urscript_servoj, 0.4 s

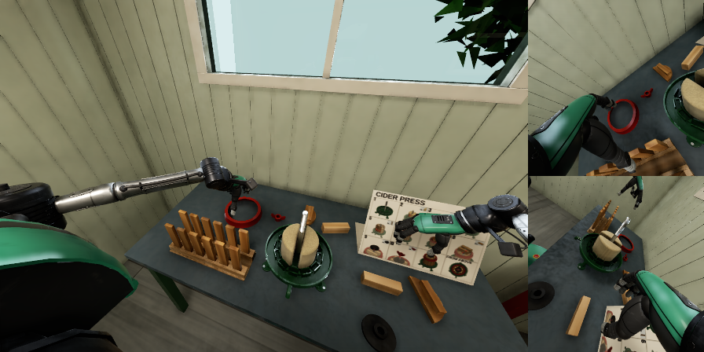R joints 55 31 -40 46 86 -84 -84, 564 -266 273, 0 0 -100, 13 99 0, 65, tips 15 6 124, 21 87 126, 4 87 126, -13 87 122, -27 89 109. L joints 44 71 -57 113 42 -60 53, 486 304 317, 1 2 -100, -100 -9 -2, 96, tips 15 12 123, 23 -106 124, 6 -106 125, -10 -40 66, -22 -39 60. Torso joints 437. Base. Camera 82 35 773, 75 32 -58, 39 -92 0
servoj([0.9663, 0.5497, -0.6911, 0.8011, 1.4936, -1.4587, -1.4615]) # right
rq_move(81) # right
set_thumb([0.015, 0.006, 0.124]) # right
set_index([0.021, 0.087, 0.126]) # right
set_middle([0.004, 0.087, 0.126]) # right
set_ring([-0.013, 0.087, 0.122]) # right
set_little([-0.027, 0.089, 0.109]) # right
servoj([0.7671, 1.2321, -0.9953, 1.9719, 0.7417, -1.0482, 0.9291]) # left
rq_move(0) # left
set_thumb([0.015, 0.012, 0.123]) # left
set_index([0.023, -0.106, 0.124]) # left
set_middle([0.006, -0.106, 0.125]) # left
set_ring([-0.010, -0.040, 0.066]) # left
set_little([-0.022, -0.039, 0.060]) # left
set_torso([0.437])
set_base([0.000, 0.000, 0.0000])

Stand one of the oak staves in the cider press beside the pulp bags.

servoj([0.9659, 0.5490, -0.6915, 0.7989, 1.4935, -1.4583, -1.4626]) # right
rq_move(83) # right
set_thumb([0.015, 0.006, 0.125]) # right
set_ring([-0.013, 0.088, 0.122]) # right
set_little([-0.027, 0.088, 0.109]) # right
servoj([0.7932, 1.2361, -1.1717, 1.9623, 0.6565, -0.9316, 1.0153]) # left
set_little([-0.021, -0.039, 0.060]) # left
set_base([0.000, 0.000, -0.0001])
